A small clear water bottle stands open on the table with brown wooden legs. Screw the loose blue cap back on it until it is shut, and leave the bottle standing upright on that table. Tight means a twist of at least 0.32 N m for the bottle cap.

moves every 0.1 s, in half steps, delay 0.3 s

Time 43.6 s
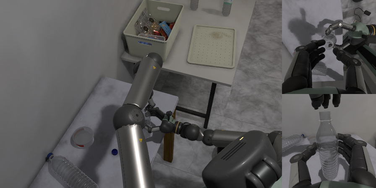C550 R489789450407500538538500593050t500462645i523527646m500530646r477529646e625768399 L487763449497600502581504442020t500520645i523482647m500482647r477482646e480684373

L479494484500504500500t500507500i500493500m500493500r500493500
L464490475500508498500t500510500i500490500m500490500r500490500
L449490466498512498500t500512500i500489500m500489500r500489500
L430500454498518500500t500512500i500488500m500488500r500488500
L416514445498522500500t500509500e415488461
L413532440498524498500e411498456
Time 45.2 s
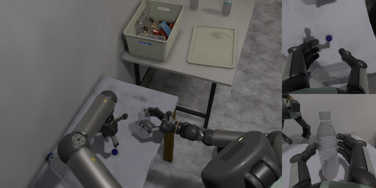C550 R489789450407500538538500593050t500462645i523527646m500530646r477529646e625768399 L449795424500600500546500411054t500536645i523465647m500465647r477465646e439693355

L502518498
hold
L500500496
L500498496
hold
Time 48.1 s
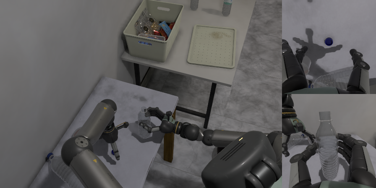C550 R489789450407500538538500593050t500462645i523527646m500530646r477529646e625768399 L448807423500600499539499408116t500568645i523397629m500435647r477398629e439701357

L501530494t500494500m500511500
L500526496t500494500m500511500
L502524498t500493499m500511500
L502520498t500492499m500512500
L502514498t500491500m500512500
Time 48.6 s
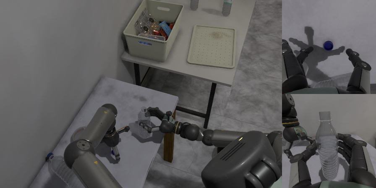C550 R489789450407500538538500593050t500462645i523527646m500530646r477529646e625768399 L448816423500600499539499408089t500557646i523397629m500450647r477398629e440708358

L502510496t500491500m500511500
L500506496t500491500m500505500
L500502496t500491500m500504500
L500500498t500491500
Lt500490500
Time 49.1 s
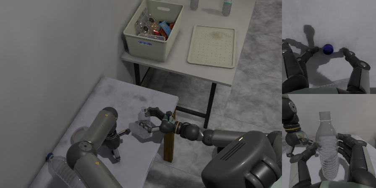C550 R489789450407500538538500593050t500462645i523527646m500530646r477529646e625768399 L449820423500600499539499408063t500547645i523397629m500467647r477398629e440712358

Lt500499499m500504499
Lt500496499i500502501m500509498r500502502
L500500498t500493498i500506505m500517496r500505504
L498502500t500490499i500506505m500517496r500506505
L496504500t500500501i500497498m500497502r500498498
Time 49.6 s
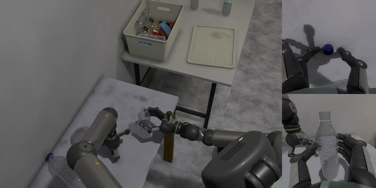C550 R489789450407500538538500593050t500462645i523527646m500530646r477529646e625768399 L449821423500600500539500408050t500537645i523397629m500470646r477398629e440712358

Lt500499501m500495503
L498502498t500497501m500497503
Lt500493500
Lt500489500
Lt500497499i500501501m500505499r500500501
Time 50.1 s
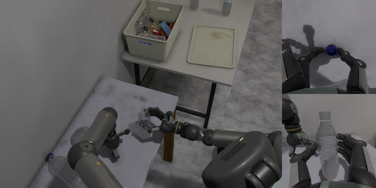C550 R489789450407500538538500593050t500462645i523527646m500530646r477529646e625768399 L448821423500600499539499408035t500532644i523399630m500479646r477399630e441712359

Lt500494498i500504503m500512496r500502502
Lt500491497i500506505m500518494r500506505
L500498496i500506505m500515495r500506505
L498490496i500506505r500506505
L498480498i500506505m500513496r500506505
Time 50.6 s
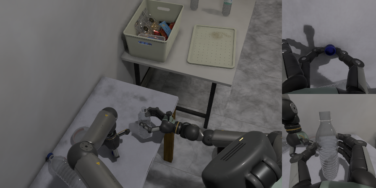C550 R489789450407500538538500593050t500462645i523527646m500530646r477529646e625768399 L448821423500600500539499408026t500526644i523400631m500483645r477398630e441712359

L500470498i500507505r500507505
L500468498i500506504r500507505
L500468498r500507504
L500476498i500504503r500507504
Li500504503r500507504
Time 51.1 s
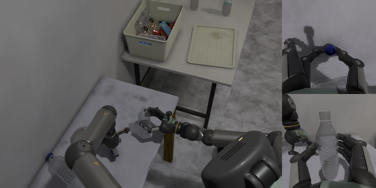C550 R489789450407500538538500593050t500462645i523527646m500530646r477529646e625768399 L448817423500600500539500408025t500526644i523409638m500483646r477408638e440710358

Li500503502r500507504
Li500499499r500506503
hold
Rt500509499i500496499m500495499r500495499 L500496498500500498500
R502500498t500499500i500499500m500499500r500499500 L500492498502502494500m500514495r500502501e498492498
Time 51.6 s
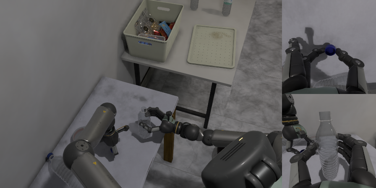C550 R489789450407500538538500593050t500462645i523527646m500530646r477529646e625768399 L448813423500600500539500408025t500526644i523414642m500483646r477418643e439708357

R502502498i500501500m500501500r500501500 L500484498505502490500e489490489
L500478496505502484500
Rt500501500i500502500m500501500r500501500 L500472496506502476500
Rt500500499m500501500r500501500 L497464494509502469500
R504500496t500496500i500506500m500505500r500505500 L497458492511504463500
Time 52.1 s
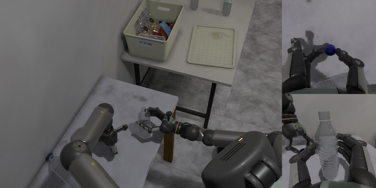C550 R489789450407500538538500593054t500459645i523528646m500531647r477530647e626769399 L448811423505600502538500408025t500526644i523416643m500483646r477422645e437706355

R513498491t500492500i500514500m500513500r500513500 L499456490511504459500
R527498486t500488500i500517500m500515500r500515500 L501456488512504457500
R546498482t500488500i500516500m500514500r500515500e537486491 L501454484514504455500
R560498477t500489500i500514500m500512500r500512500 L502454482514504455500
R567498471t500494500i500509500 L500456482514504457500
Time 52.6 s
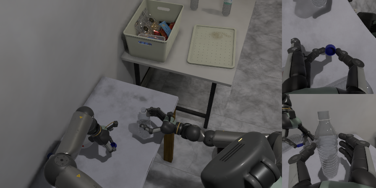C550 R490789449407500538538500593062t500456645i523533646m500536647r477535647e627769399 L448802422533594509535497406025t500526644i523416643m500483646r477422645e427706344

R566496457516494497500m500504500 L502460482514504457500
R557488441545482492500t500501500 L504460478514504455500
R528482428563474487500 L504462476514502457500
R484476422571472490500e498480520 L506464474515502459500
R446476423573474494500t500501500e465494529 L508468473513502461500
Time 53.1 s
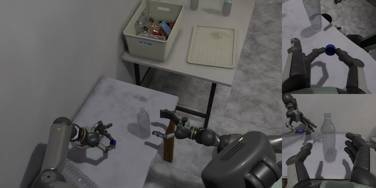C550 R507789440406499534534490593091t500443645i523553647m500553647r477553647e642764394 L449789418571568519529496404025t500526644i523416643m500483646r477422645e420710333

R429482434574474498500e443502533 L506474474511502465500
R420484445574476502500e429504536 L504478478511500469500
R416482453574476506500 L506482478510500473500
R415480461569478510500 L508484481508502479500
R416482471567482512500 L507486485505500484500
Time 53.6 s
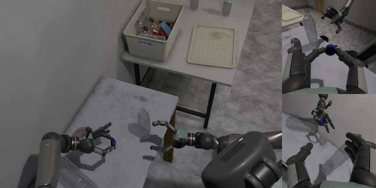C550 R497783420401490507512430570090t500445645i523553647m500553647r477553647e640760399 L451779411590536524526498403025t500526644i523416643m500483646r477422645e416718324

R426486478559484513500 L505490490505500488500
R439486485547488512500 L505494492503500492500
R456490492533492509500 L504494494501500494500
R474494496522494506500 L504496496500500498500
R488496497514496505500
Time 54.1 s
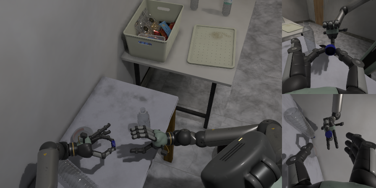C550 R475779411403484481513403519090t500445645i523553647m500553647r477553647e617760408 L451776408595519525526500403025t500526644i523416643m500483646r477422645e415724319

hold
hold
L504498498
hold
hold
hold
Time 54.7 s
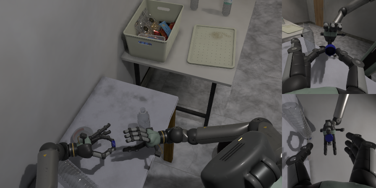C550 R469778410405482474517402504090t500445645i523553647m500553647r477553647e608759409 L452776407595517525526500403025t500526644i523416643m500483646r477422645e415725318

R504500500 L504498498
hold
R504498500
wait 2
R496496498t500502500i500498500m500499500r500499500
R488496495t500505500i500495500m500496500r500496500e484496503
R479492492t500509500i500491500m500492500r500492500 L504498500
R471490492t500511500i500489500m500489500r500489500
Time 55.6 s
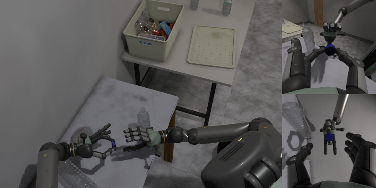C550 R469779410405482474517402504090t500445645i523553647m500553647r477553647e608759409 L452776407595517525526500403025t500526644i523416643m500483646r477422645e415725318

R469492491t500509500i500488500m500489500r500489500
R471492492t500507500i500488500m500489500r500489500
R477492492t500505500i500489500m500489500r500489500
R484494495t500506500i500495500m500495500r500495500
R490494495t500508500i500496500m500495500r500495500
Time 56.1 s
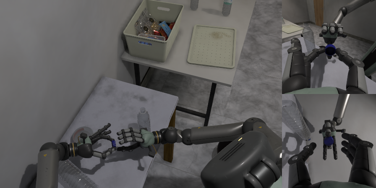C550 R462777409405482474517402505068t500456645i523540647m500541647r477541647e602759410 L452776408595517525526500403025t500526644i523416643m500483646r477422645e415725319

R494496496t500505500m500497500r500497500
Rt500505500i500498500
Rt500501500i500499500m500499500r500499500
Rt500506499i500497499m500497499r500497499
Rt500501500i500499500m500499500r500499500
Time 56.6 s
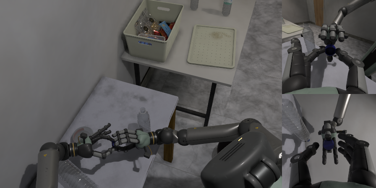C550 R457776407405482474517402504052t500463645i523532647m500532647r477533647e598759409 L452776407595517525526500403025t500526644i523416643m500483646r477422645e415725319

Rt500504500i500498500m500498500r500498500
R502496500t500506500i500495500m500495500r500495500
R500496502t500510500i500492500m500492500r500491500
Rr500493500
R502498500t500505499i500498500m500497499r500497499
Rt500500501m500499500r500499500
Rt500502500i500497500m500496500r500496500
Rt500501500i500499500m500499500r500499500
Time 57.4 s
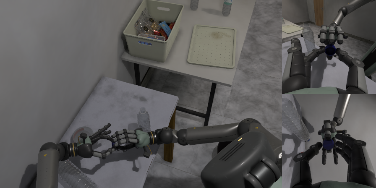C550 R457776408405482474517402505033t500473645i523524646m500525647r477524647e597759409 L452776407595517525526500403025t500526644i523416643m500483646r477422645e415725319

Rt500508498i500496499m500496499r500497499
Rt500513495i500494498m500495498r500495498
Rt500515495i500493498m500493498r500494498
Ri500494499m500492498r500494499
Rt500511497m500490498
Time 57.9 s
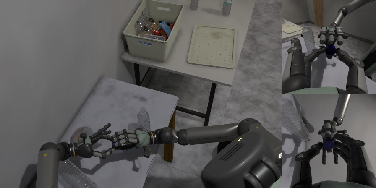C550 R457776408405482474517402504029t500475645i523522646m500522646r477521646e597759409 L452776407595517525526500403025t500526644i523416643m500483646r477422645e415725319

Ri500497500m500488497r500497500
hold
R504494498t500511496i500497499m500487496 Lm500515494
Rt500511497i500498500
Rt500510497i500499500m500488497
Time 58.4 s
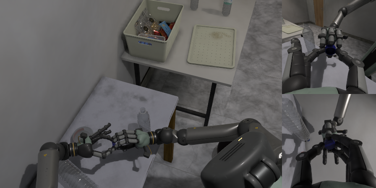C550 R457776408405483474517402504025t500480643i523515645m500523647r477515645e597759409 L452775408595517525526500403025t500526644i523416643m500483646r477422645e415725319

Rt500509498i500501500m500489497
Rt500508498m500491498r500501501
Rt500507498i500501500m500493498
Rt500506499i500502501r500502501 Lt500496499i500498499m500507497
Rt500505499m500494498r500502500 Lt500499500i500499500m500501500
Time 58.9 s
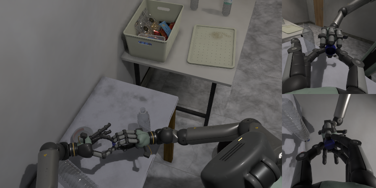C550 R457776408405483474517402504025t500479644i523514645m500522647r477514645e598759409 L452775408595517525526500403025t500526644i523416643m500484646r477422645e415725319

R502496498t500504499i500502501r500502500 Lt500501500m500499500
Ri500502501m500495499
Rt500504499r500502501 Lt500501500m500499500
Lt500502500m500499500r500498499
Rm500494498r500501500 Lt500506500i500496498m500493500r500494497
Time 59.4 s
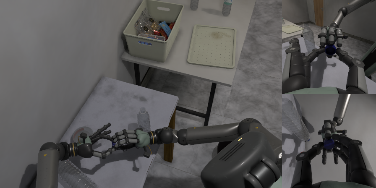C550 R457776408405482474517402504026t500478645i523516646m500522647r477516646e598759409 L452775407595517525526500403027t500527644i523416643m500482646r477422645e415725319

Rt500503499i500501500m500495498 Lt500510500i500489493m500487500r500486492
Lt500512500i500487491m500485500r500485491
Lt500512500i500492494m500486500r500485490
Rt500505499i500499500m500494499 Lt500507500r500488491
Rt500506498i500498499m500493498r500499500 Li500494495r500491493
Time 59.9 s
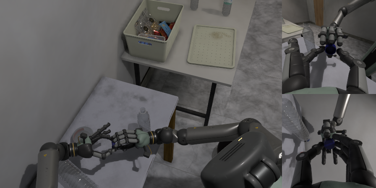C550 R457776408405482474517402504026t500478645i523518646m500522647r477518646e598759409 L452776407595517525526500403038t500532644i523412640m500476646r477417643e415725319

Rt500507498 Lt500500501i500494494m500497500
Rm500492498r500498500 Lt500499500i500494495r500497497
Lt500498500
Rt500505499 Lr500499499
Rm500493499 L500496496t500499500
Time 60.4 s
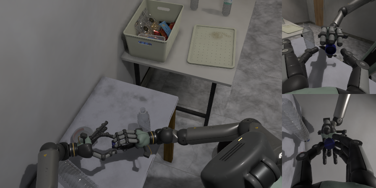C550 R457776408405482474517402504026t500478645i523517646m500522647r477517646e598759409 L452776407595517525526500403061t500542644i523401632m500463646r477399631e415725319

Rt500504499i500501500m500494498r500501500 L494496496
Rt500503499 L485494493
Rt500502499m500494498r500502500 L471490490
Ri500501501m500495499 L459488487
Rt500503499m500493498 L453488486
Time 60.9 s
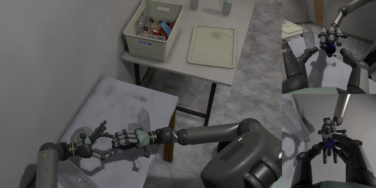C550 R457776408405482474517402504026t500479645i523517645m500523647r477516646e598759409 L451775407595517525526500403061t500540645i523397629m500462646r477397629e415725318

Rt500506498i500499500m500492498r500499500 L459490489
Rt500507498m500491498r500498500 L473492492
Ri500498499m500492498 L487494493
hold
Rt500506499m500493498
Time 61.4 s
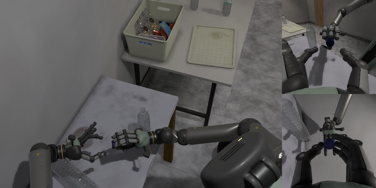C550 R457776408405482474517402504026t500478645i523518646m500522647r477518646e598759409 L440773404595517526526500403060t500540645i523397629m500462646r477398629e415720321

Rt500504499r500501500
Ri500501500m500494498
Rt500503499i500501501 Lt500502501i500502501m500498501r500501501
Lt500510503i500508506m500489502r500508506
Rm500494499 Lt500521504i500517512m500479503r500518513
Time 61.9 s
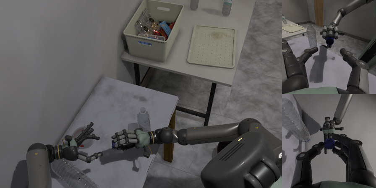C550 R457776408405482474517402504026t500479645i523516645m500522647r477516646e598759409 L438773403595517525526500403060t500540645i523397629m500462646r477398629e415719321

Lt500530500i500523514m500470500r500525515
Lt500528498i500522512m500477499r500522512
Lm500483497r500514507
Li500507503
hold
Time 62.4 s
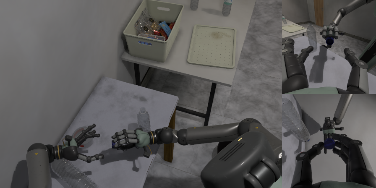C550 R457776408405482474517402504026t500478645i523517646m500523647r477517646e598759409 L438773403595517525526500403097t500557648i523411639m500443649r477412640e415719321

hold
R504494498506502499500t500508498i500498499m500490497r500498500 Lt500497499i500504500m500504500r500504500
R504490498514504497500t500513496i500495498m500487496r500495499 Lt500493500i500508500m500507500r500507500
R504482500524504496500t500514495i500494498 Lt500490500i500507500m500510500r500510500
R504476502539504495500m500486496r500496499 Lt500496500i500505500m500504500r500505500
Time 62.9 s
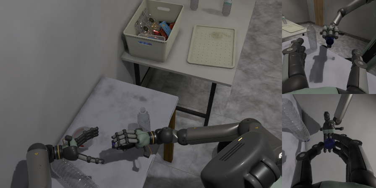C550 R457776408405482474517402504026t500478645i523517646m500523647r477517646e598759409 L438773403595517525526500403126t500576645i523426646m500426647r477426646e415719321

R506468504553504492500t500511496m500487496e507430539 Lt500498500i500504500m500504500r500504500
R508462505567504492500t500508498i500500501m500488497r500499500e506412543 Lt500499499
R511456507579500491500t500506498i500501501r500501500e507394541 Lt500498499
R513454507587494487500t500505499i500502501m500489497 Lt500500499m500499500e502502502
R517450513594490486500t500504499i500502500r500503500 Lt500497501i500503500m500502500r500503500
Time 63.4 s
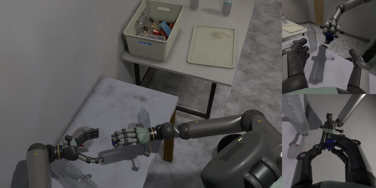C550 R458771408403494475512404475025t500481644i523512644m500524647r477512645e600748416 L438773403595517525526500403115t500568646i523435647m500435647r477435647e415719321

R519456516592484486500t500503499i500503500m500490497 Lt500499500i500501500m500500499r500501500
R518456522592478486500t500503499r500503501 L508498499500498500500t500497501i500501500m500501500
R522458526592472484500m500489497e484366497 L512498499500496500500t500499500i500499500m500499500r500499500
R524464526590466483500t500507498i500499500m500488497r500499500 L522500500502492498500
R524466528586460483500t500510497i500498500m500487497r500497500 L530498501502486498500i500499500
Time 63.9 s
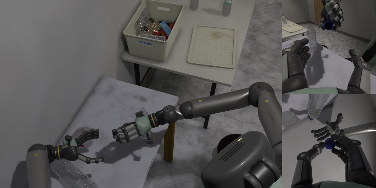C550 R461760412406525477509453412026t500480645i523514645m500523647r477514645e602717424 L438773403595517525526500403110t500566645i523438647m500438647r477438647e415719321

R526470530584454481500m500487496r500497499 L536500499502482498500
R528474530580450481500 L542500502502478498500
R527478534574448480500t500508498m500489497e455408458 L550502504502472498500e499558412
R527482536570444478500t500505498i500501500m500490497r500502500e455428460 L556502507504468498500e503550412
R527486534568438478500t500504499m500491498r500503501e457452468 L559504511504466496500e508542424
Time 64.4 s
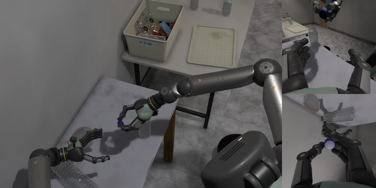C550 R467752420420556481541529413025t500480645i523514645m500523647r477513645e597684420 L444773404593516534535501406110t500564645i523437647m500437647r477438647e413726310

R529494537564434475500t500503499i500502501e454468472 L563508517504464496500
R527498538560430475500t500504499e446478473 L562510521506464495500
R527502536556424473500t500505498m500489496e438484471 L562514523506464495500
R525506534549422472500m500490497e434494472 L560518525504466494500
R525508534545420472500m500491497e430500472 L558522529504466494500
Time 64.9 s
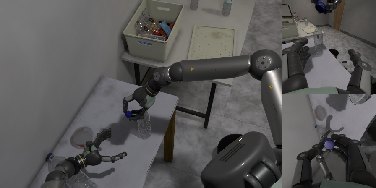C550 R475748430442581488581555479026t500479645i523514645m500523647r477515645e587666411 L458775408579513559560502420110t500564645i523437647m500437647r477438647e414738288

R523512532539422471500t500507498i500499499m500490497r500499500e426508472 L553524533506466495500
R522516528531426470500t500508498e426520474 L547524534504466494500
R520520524524430472500t500509497i500498499m500489496r500498499e428526474 L539526533504470496500
R519520518518436475500m500489497e434524472 L531524533504474496500
R517518513514446477500r500499500e440520471 L524520530504476496500
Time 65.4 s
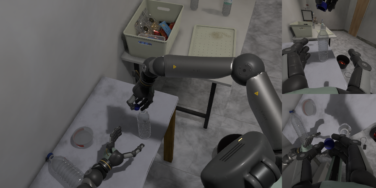C550 R482751441471596497575524561026t500478645i523515646m500522647r477515646e571664403 L472780416557506582582502443110t500564645i523437647m500437647r477437647e419750284

R515514511510454481500t500508498 L518518526502480498500
R511510509507464485500m500488496 L515514517502486498500
R507510507505472486500 L513510513502488498500
R506506504503480490500t500507498m500490497 L507506509502492498500
R506504502502488494500t500506498i500501500r500501500 L505504506502494500500
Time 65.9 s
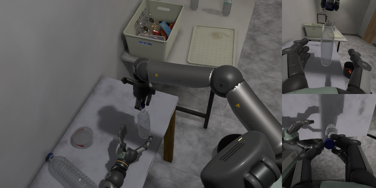C550 R486756446494600503533499595025t500479645i523514645m500522647r477513645e555668396 L479787425536502593593501464110t500564645i523437647m500437647r477438647e428764288

hold
R504500498500498500500t500505499m500491498
Ri500501501
Rm500489497
Rt500506498
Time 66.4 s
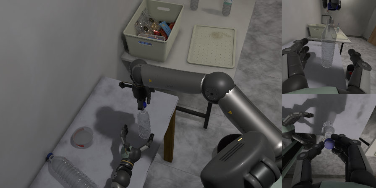C550 R487758448501600505516495599025t500479645i523514645m500522647r477514645e550671393 L480789428530500596596500470110t500564645i523437647m500437647r477438647e432769290

Rm500491497
Rt500505499m500492498r500501501
R504500498t500504499i500501500m500493498
hold
Rr500501500
Rt500504499i500501500
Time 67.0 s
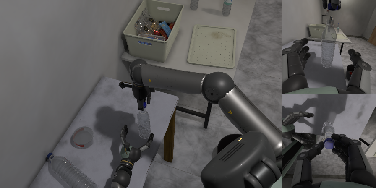C550 R487758448501600505516495599026t500479645i523515646m500522647r477514646e550671393 L480789428529500596596500471110t500564645i523437647m500437647r477438647e432769290

Rt500503499m500494499
L503498506t500497500i500503500m500503500r500502500
Rt500504499 L508498521t500495500i500505500m500505500r500504500
Rm500492498 L513498537r500504500
L520500554i500505500m500505500r500504500
Rm500493498 L521500562t500498500i500505500m500505500r500504500
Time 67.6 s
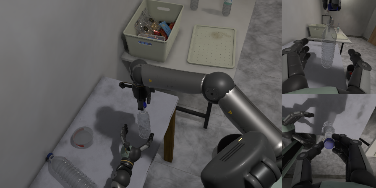C550 R487758448501600505516495599026t500478646i523516646m500522648r477516646e550671393 L480789429529500596596500471108t500563645i523439647m500438647r477438647e432769290

L519500558r500504500
L514498545t500498500r500504500
L512498529t500497499
L509498515t500500499i500501500r500501500
Lt500496500i500503500m500503500r500502500
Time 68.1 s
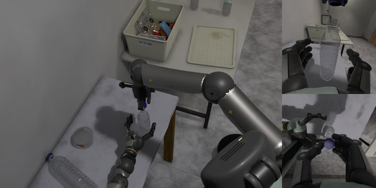C550 R487758448501600505516495599026t500478646i523516646m500522648r477516646e550671393 L484789443530499596596500470097t500559645i523445647m500445647r477444647e438774303

Lt500499500i500501500m500501500r500501500
Lt500496500i500501500m500502500r500502500
Lt500499500i500499500m500499500r500499500
Lt500498500i500503500m500503500r500503500
L500498496t500495500i500507500m500506500r500506500
Lt500491500i500510500m500510500r500510500
Lt500489500i500512500m500511500r500511500
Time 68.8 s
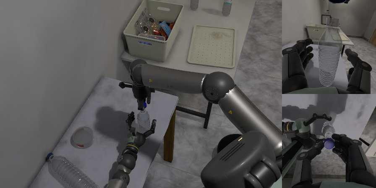C550 R487758448501600505516495599026t500478646i523516646m500522648r477516646e550671393 L485789447530500596596500470091t500555645i523447647m500447647r477447647e440775307

R502500498 Lt500491500i500512500m500512500r500512500
R504504498 Lt500493500i500512500m500512500r500512500
R504508500 Lt500494500i500512500m500512500r500512500
R502512500 Lt500493500i500505500m500510500r500510500
R500514498 Lt500492500i500505500m500505500r500505500
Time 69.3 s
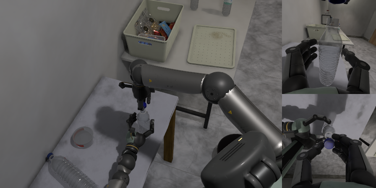C550 R487758448501600505516495599026t500478646i523516646m500522648r477516646e550672393 L485789447530500596596500470068t500545645i523461647m500460647r477460647e440775306

R500512498 Lt500497500i500501500m500501500r500501500
R502510498 Lt500490499i500504499m500504499r500504499
R502508498 Lt500484497i500507498m500508498r500508498
R502504498 Lt500481496i500508498m500510497r500510497
Lt500480496i500509498m500512497r500512497
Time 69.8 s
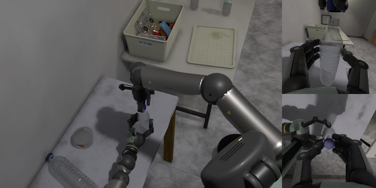C550 R486762448501600505516495599026t500478646i523516646m500522648r477516646e549674394 L485789447530500596596500470056t500541645i523470647m500468647r477468647e440775306

R504500498 Li500509499m500513498r500512498
Lm500512498
R504498498
hold
R504500498
